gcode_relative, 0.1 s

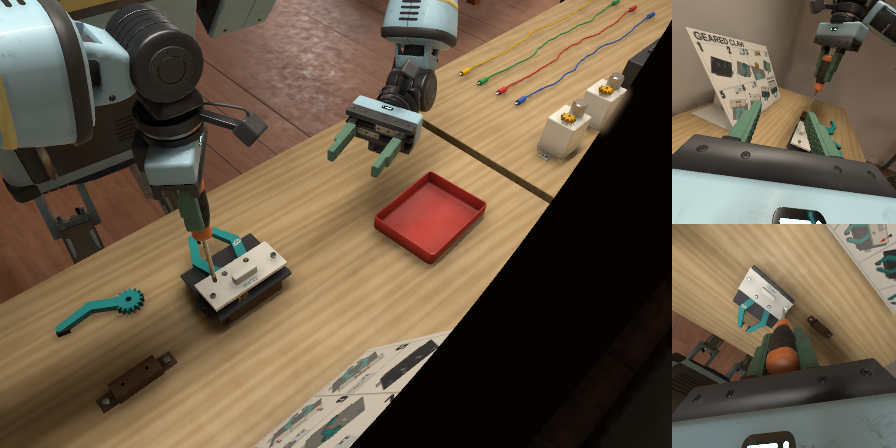R 389 17 232, 0 0 -100, 85 -52 0, 29. L 396 261 197, 42 -91 0, -91 -42 -1, 60. Base. Camera 838 -115 688, -53 42 -74, 60 80 2

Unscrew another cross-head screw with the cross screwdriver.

T1 G91 G1 X-0.6 Y-2.1 Z-0.1 A0.0 B-0.1 C-9.0 S0.0
